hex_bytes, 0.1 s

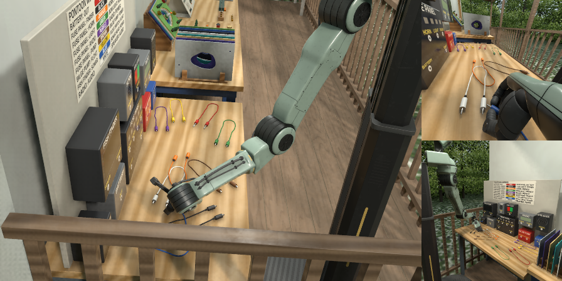R -70 967 1073, -40 87 28, 57 0 82, 3, tips 23 39 127, 25 69 129, 8 52 86, -13 49 75. Base. Camera 964, 3 54 84, 100 -6 0

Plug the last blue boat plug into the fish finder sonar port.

800800800800800800FFF800800800800800800800800800800800800800800800
